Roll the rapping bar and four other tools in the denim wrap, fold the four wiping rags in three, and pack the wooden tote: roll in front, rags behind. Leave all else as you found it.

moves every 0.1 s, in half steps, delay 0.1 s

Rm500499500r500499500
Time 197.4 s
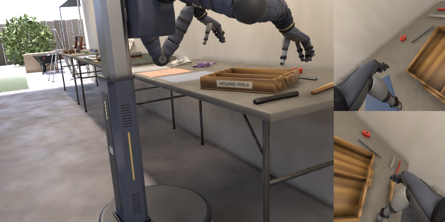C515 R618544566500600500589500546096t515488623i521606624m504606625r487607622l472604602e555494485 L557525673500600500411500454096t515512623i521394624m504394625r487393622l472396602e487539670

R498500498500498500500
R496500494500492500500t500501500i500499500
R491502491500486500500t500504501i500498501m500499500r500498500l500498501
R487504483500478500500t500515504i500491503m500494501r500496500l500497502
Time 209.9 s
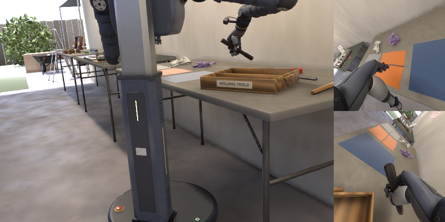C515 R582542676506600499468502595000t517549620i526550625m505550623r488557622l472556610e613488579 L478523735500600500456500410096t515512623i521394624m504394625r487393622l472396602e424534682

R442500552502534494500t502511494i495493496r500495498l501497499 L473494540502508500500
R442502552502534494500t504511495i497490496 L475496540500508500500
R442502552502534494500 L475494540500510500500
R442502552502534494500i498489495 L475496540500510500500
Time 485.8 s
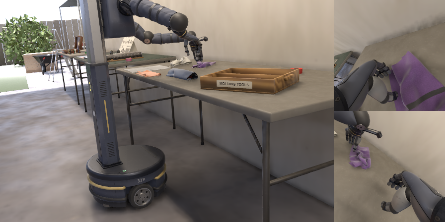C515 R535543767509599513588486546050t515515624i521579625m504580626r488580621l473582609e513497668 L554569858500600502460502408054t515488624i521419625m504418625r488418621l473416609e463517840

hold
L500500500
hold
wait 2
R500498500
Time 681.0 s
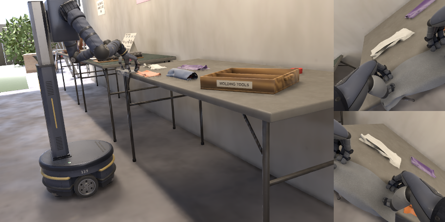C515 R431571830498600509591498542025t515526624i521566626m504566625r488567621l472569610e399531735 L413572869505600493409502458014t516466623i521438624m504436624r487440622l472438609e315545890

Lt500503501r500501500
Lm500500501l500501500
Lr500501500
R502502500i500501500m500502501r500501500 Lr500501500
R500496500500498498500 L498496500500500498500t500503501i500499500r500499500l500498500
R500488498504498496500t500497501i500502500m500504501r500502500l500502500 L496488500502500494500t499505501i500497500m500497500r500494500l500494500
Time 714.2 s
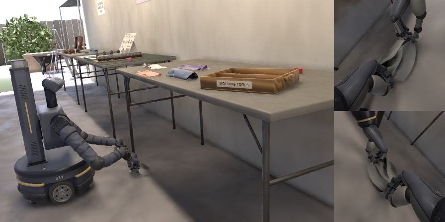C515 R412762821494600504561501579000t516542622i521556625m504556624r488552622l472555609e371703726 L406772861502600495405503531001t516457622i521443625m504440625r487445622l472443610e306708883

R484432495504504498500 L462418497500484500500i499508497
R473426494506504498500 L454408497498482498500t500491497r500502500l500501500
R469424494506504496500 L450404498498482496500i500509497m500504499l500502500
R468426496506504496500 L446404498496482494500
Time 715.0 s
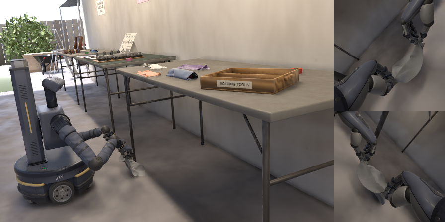C515 R402733819499599511566492575000t516542622i521556625m504556624r488552622l472555609e370699717 L387736860508599494401508507000t516458622i521443625m504443625r487447622l472446610e287710892

R472434498506504498500e510488495 L454418499498486494500
R480452497504504498500 L464438499498490498500
R486470499 L476460500498492500500
R494486500 L490480499
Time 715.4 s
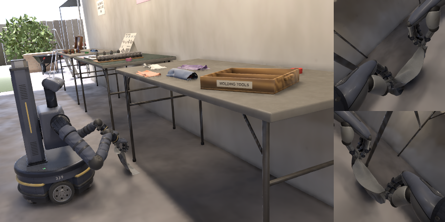C515 R396719819503599515568487572000t516542622i521556625m504556624r488552622l472555609e372698716 L378720859512599492401512496000t516458622i521443625m504443625r487448622l472446610e283710895

L498494498500500500500
R500500500
L500500500
hold
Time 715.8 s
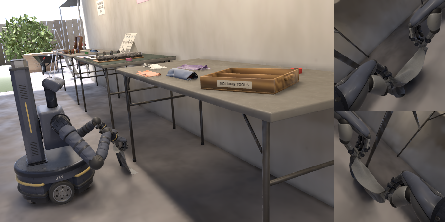C515 R396717819503599515568487572000t516542622i521556625m504556624r488552622l472555609e372697716 L377717859513599492401512495000t516458622i521443625m504443625r487448622l472446610e283710895

L500498500
R500494500 L500494500
R500488500e500488498 L500488500e500488500
R500480500e498478498 L500480500e498478500
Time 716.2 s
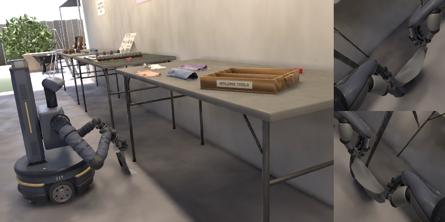C515 R396717819503599515568487572000t516542622i521556625m504556624r488552622l472555609e372697716 L377717859513599492401512495000t516458622i521443625m504443625r487448622l472446610e283709895

R500474500e498472496 L500474500e498472500
R500470500e500468498 L500470500e498468500
R500464500e500462498 L500464500e500462500
R500456500e500458498 L500456500e500458500
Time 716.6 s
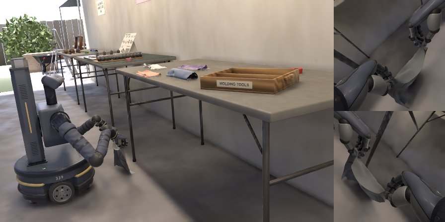C515 R395712819503599515568487572000t516542622i521556625m504556624r488552622l472555609e372692716 L377711859513599492401512495000t516458622i521443625m504443625r487448622l472446610e283704895

R500450500e502456500 L500452500e502456500
R500444500e504454502 L500444500e506454502
R500450500e502456500 L500448500e504456502
R498456500e500458498 L500456500e500458500
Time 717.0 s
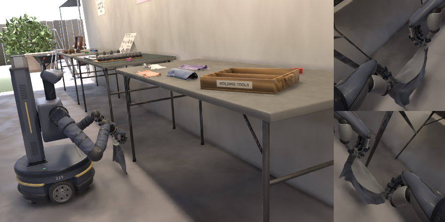C515 R396701819503599515568487572000t516542622i521556625m504556624r488552622l472555609e373682717 L377701859513599492401512495000t516458622i521443625m504443625r487448622l472446610e284694895

R498458500e500458498 L500458500e500458500
R500456500e500458498 L500456500e500458500
R500456500e500458500 L500456498e500456500
R500456500e500456498 L500456498e500456500
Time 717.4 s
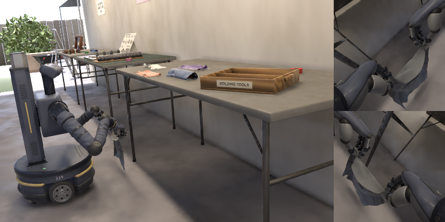C515 R395692819503599515568487572000t516542622i521556625m504556624r488552622l472555609e373673717 L377691859513599492401512495000t516458622i521443625m504443625r487448622l472446610e284685895

R500456500e500456498 L500456500e500456500
R500458500e500458498 L500458500e498458500
R500462500e498460498 L500460500e498458500
R500458500e500458498 L500458500e498458500
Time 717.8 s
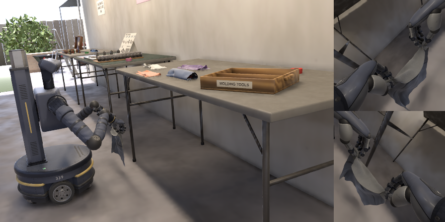C515 R395682819503599515568487572000t516542622i521556625m504556624r488552622l472555609e373664717 L377682859513599492401512495000t516458622i521443625m504443625r487448622l472446610e284676895

R500456500e500456498 L500458500e498458500
R500454500e500456500 L500456500e500456500
R500458500e500458498 L500458500e498456500
R500456500e500456500 L500454500e500456502
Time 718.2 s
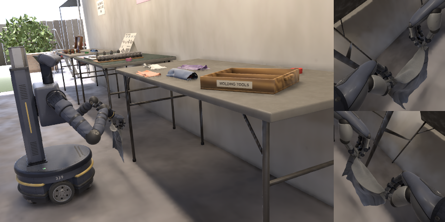C515 R395673819503599515568487572000t516542622i521556625m504556624r488552622l472555609e373654717 L377673859513599492401512495000t516458622i521443625m504443625r487448622l472446610e284667895

R500456500e500456498 L498456500e500456500
R500454500e500456500 L500454500e500456500
R500456500e500456500 L500456500e500456500
R500456500e500456500 L500454500e500456500
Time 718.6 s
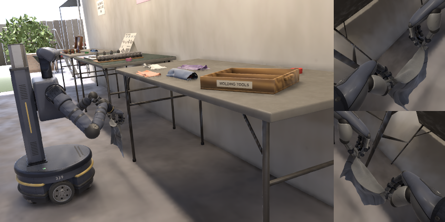C515 R396664819503599515568487572000t516542622i521556625m504556624r488552622l472555609e373645717 L377664859513599492401512495000t516458622i521443625m504443625r487448622l472446610e284657895

R500458500e500456498 L500458500e498456500
R500456500e500456500 L500456500e500456500
R500458500e500458500 L500458500e498458500
R500456500e500458500 L500456500e500458500
